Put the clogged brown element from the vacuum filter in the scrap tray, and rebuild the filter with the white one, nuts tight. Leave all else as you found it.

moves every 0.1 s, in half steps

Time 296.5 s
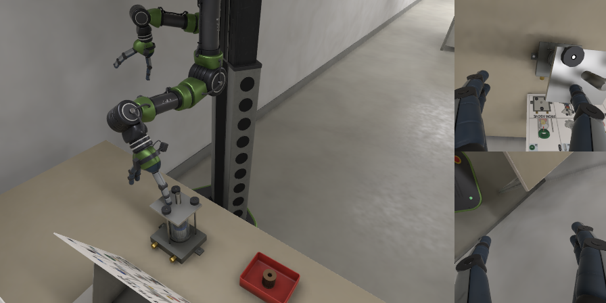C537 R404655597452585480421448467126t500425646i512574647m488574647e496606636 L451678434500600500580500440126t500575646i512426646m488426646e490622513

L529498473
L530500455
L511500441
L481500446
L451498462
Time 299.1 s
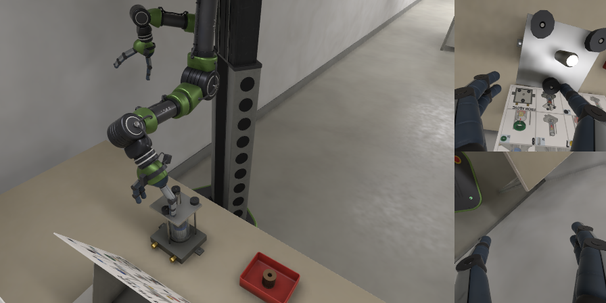C537 R404655597452585480421448467126t500425646i512574647m488574647e496606636 L458678418500600500588500452093t500556646i512445647m488447647e484622503

L519500493500480500500t500489500i500511500m500512500
L521500492500480500500t500489500i500511500m500512500
L519498491500478500500t500489500i500512500m500512500
L519498491500478500500t500488500i500512500m500512500
L519498493500480500500t500488500i500512500m500512500
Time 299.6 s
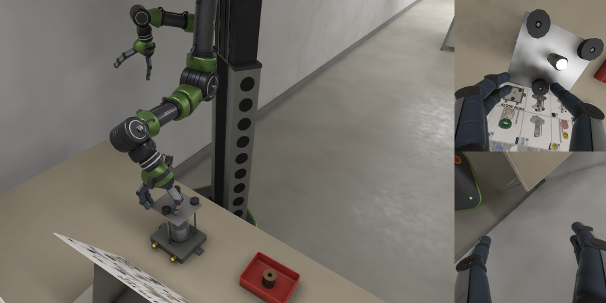C537 R404655597452585480421448467126t500425646i512574647m488574647e496606636 L462678417500600500594500466060t500540646i512461647m488463647e483621500

L521498494500480500500t500488500i500512500m500510500
L519500493500482500500t500495500i500505500m500505500
L514500496500486500500t500495500i500506500m500504500
Lt500495499i500503499m500504499
Lt500490497i500508498m500508498
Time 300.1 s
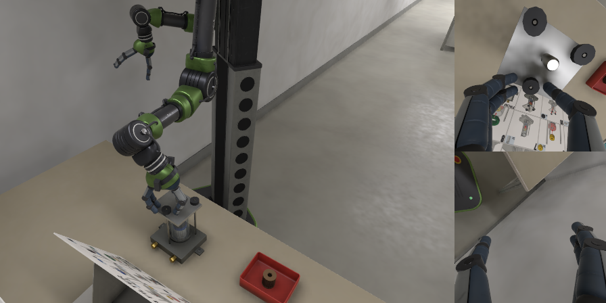C537 R404655597452585480421448467126t500425646i512574647m488574647e496606636 L465678415500600500597500477039t500529646i512472647m488473647e483621498

Lt500499500i500502500m500501500
L500498500m500498501
Li500498501
hold
hold
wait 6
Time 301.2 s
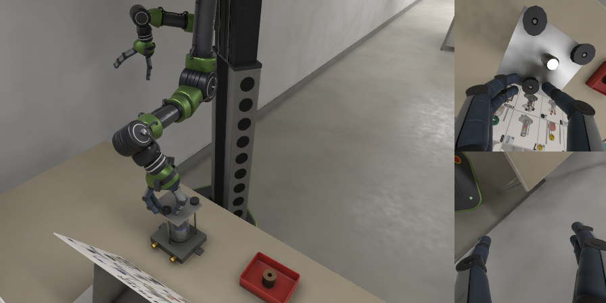C537 R404655597452585480421448467126t500425646i512574647m488574647e496606636 L465678415500600500597500477036t500527646i512474647m488474647e483621498

hold
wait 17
Lt500495500i500504500m500505500
Li500505500m500506500
Lt500495500i500505500
Lt500495500i500505500m500506500
